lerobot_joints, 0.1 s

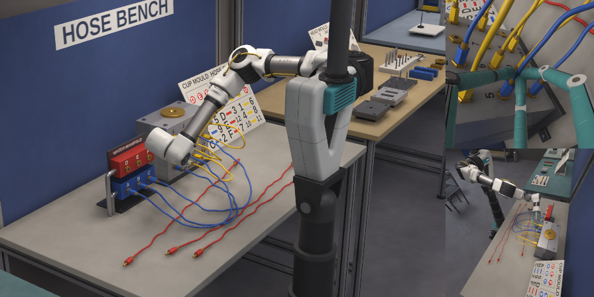R joints 86 8 -132 84 60 -100 -14, 647 -204 118, 33 -78 -53, -2 55 -83, 2, tips 0 -13 199, 6 3 200, -1 2 198. Torso joints 500. Base. Camera -831 1565 1159, 54 -74 -40, -80 -60 0
{"j1.pos": 85.7, "j2.pos": 8.3, "j3.pos": -131.5, "j4.pos": 84.4, "j5.pos": 59.8, "j6.pos": -99.5, "j7.pos": -14.2, "grip.pos": 1, "thumb_x.pos": 0.0, "thumb_y.pos": -13.0, "thumb_z.pos": 198.9, "index_x.pos": 6.4, "index_y.pos": 2.7, "index_z.pos": 200.5, "middle_x.pos": -1.0, "middle_y.pos": 2.2, "middle_z.pos": 197.9, "t1.pos": 499.9, "forward.pos": 0.0, "left.pos": 0.0, "turn_left.pos": 0.0}

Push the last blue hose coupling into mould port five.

{"j1.pos": 88.9, "j2.pos": 9.0, "j3.pos": -127.5, "j4.pos": 92.0, "j5.pos": 62.4, "j6.pos": -104.4, "j7.pos": -10.2, "grip.pos": 22, "thumb_x.pos": 0.0, "thumb_y.pos": -28.0, "thumb_z.pos": 199.9, "index_x.pos": 24.4, "index_y.pos": 13.7, "index_z.pos": 199.5, "middle_x.pos": -24.0, "middle_y.pos": 14.3, "middle_z.pos": 199.8, "t1.pos": 500.0, "forward.pos": -0.1, "left.pos": -0.1, "turn_left.pos": 0.0}
